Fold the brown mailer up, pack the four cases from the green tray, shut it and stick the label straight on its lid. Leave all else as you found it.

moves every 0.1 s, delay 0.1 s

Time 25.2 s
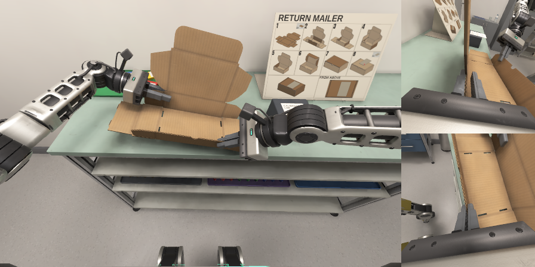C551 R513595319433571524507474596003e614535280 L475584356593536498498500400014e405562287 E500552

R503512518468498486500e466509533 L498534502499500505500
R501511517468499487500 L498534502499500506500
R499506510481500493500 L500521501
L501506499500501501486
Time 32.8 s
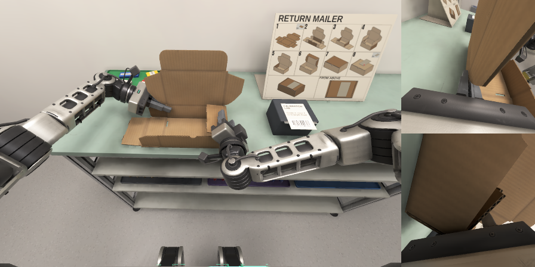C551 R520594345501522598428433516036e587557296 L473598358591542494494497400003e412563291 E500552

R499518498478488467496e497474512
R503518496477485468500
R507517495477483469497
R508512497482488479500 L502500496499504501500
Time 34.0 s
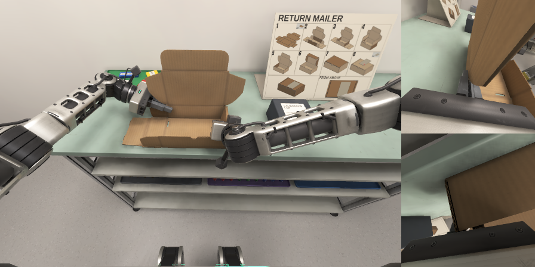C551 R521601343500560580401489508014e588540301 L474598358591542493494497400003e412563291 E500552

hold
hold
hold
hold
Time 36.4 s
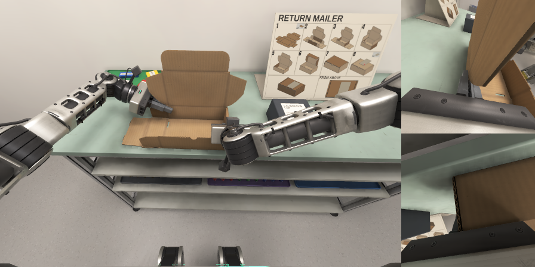C551 R521601342503560580400500503009e586539302 L474598357590542492493497400003e412563291 E500552

hold
L499500499500502500511
hold
hold
hold
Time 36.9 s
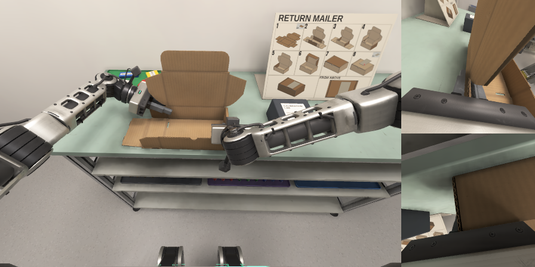C551 R522601342502560580400500502009e586539302 L474598357590542491492497400014e413563291 E500552

L493501499500499503521
L480502498501496509500
L470503496502494513500
L467504495503494514500
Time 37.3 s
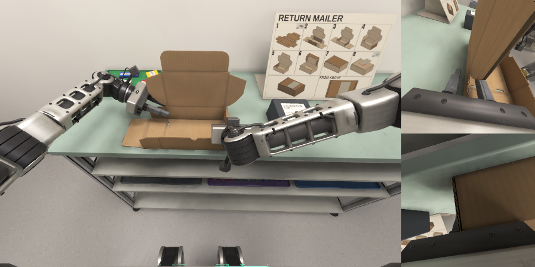C551 R522601342502560580400500502009e586539302 L470598356588547493494497400035e409562290 E500552

L476505489502494510500
L493505477501493504500
L510505471501492498500
L522503475500491495500e482505474
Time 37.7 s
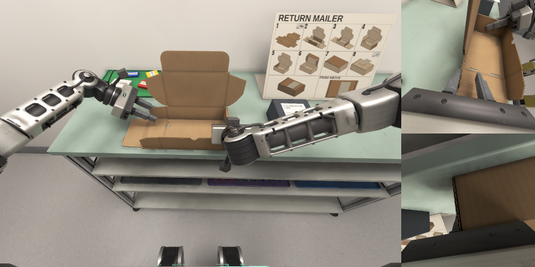C551 R522601342502560580400500502009e586539302 L461600351580559503504500400035e396561280 E500552

L530502483500491493500e491506483
L532500492501492493500
L527500504501494494500
L520500515500496495500
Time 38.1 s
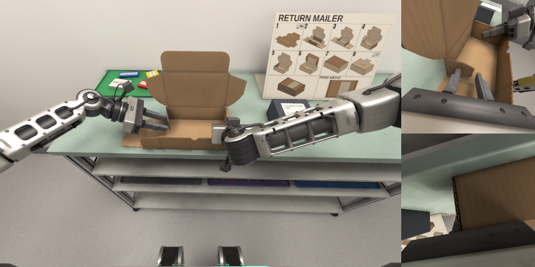C551 R522601342502560580400500502009e587539302 L472601343584552515518500402035e391563272 E500552

L512500516500498497500
L505500510
L489494499500502502500
L466483488499506506500
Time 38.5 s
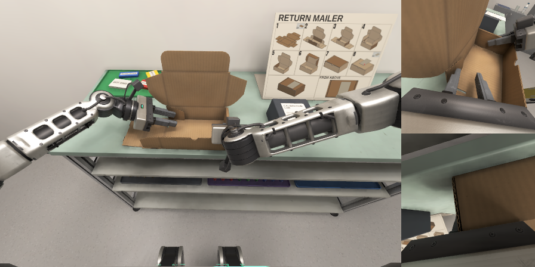C551 R522601342502560580400500503009e586539302 L478601348586548519522499402035e396566275 E500552

L458476478499507507465
L468477470500507505500
L480481465500507503500
L485485463499507502500
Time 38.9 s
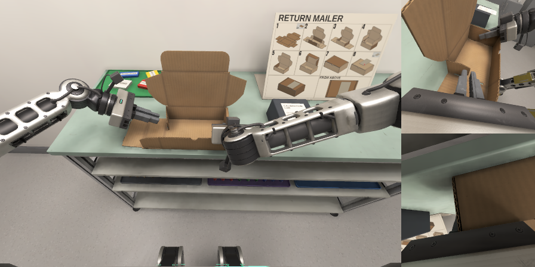C551 R522601342502560580400500502009e587539302 L464593340583555511513500401000e386558269 E500552

R500501500 L488492461499506502500
L491501460499506503500
L495515469500506502500
L498531486500506502500
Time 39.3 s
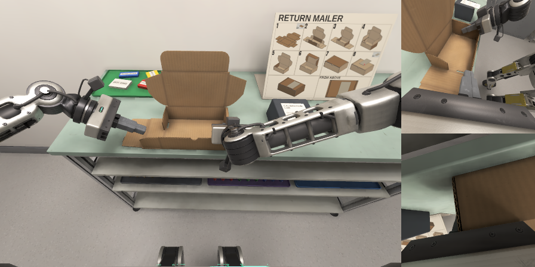C551 R522601342502560580400500502009e587539302 L459589323581558503504500400000e378551259 E500552

L503533505499505501500
L508521524499503499500
L515508532500501497500
L522503530500500496500
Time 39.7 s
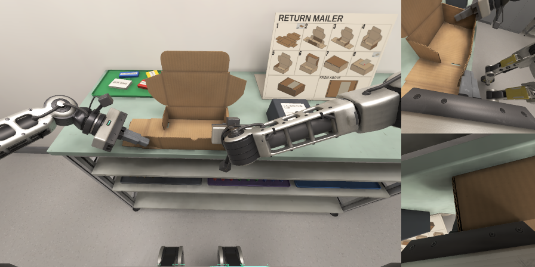C551 R522601342502560580400500503009e587539302 L460600324581559497497499400000e382557262 E500552

L527501522500500495500
L529500512500502495500
L524500499500504496500
L518500486500504497500
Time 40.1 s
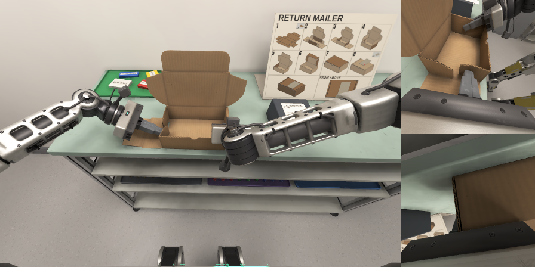C551 R522601342502560580400500503009e586539302 L471601333585553496495499400000e391564272 E500552

L510500483500503498500
L504500490
hold
hold
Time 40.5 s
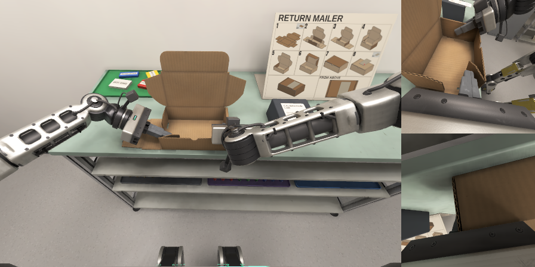C551 R522601342501560580400500501009e587539302 L476601328586550492491500400000e392565271 E500552

hold
Le503505498
Le507513495
Le510518493
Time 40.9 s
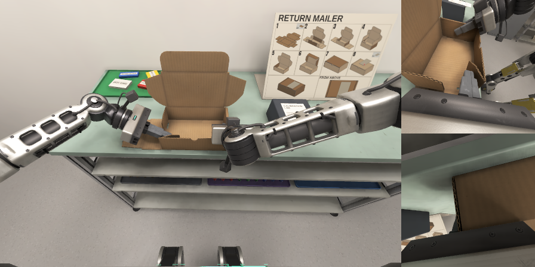C551 R522601341501560580400500502009e587539302 L476601328586550492491500400000e392566271 E500552

Le512520493
Le514520493
Le515519493
Le517519494
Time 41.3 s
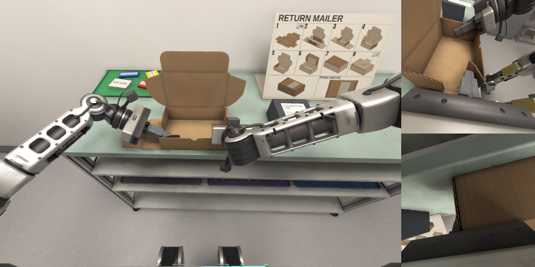C551 R522601341501560580400500502009e587539302 L475601328586550492491500400000e397574268 E500552

L491498504500498502500e509511495
L472494512500495505500
L465491512496485504500
L474490502488470497500
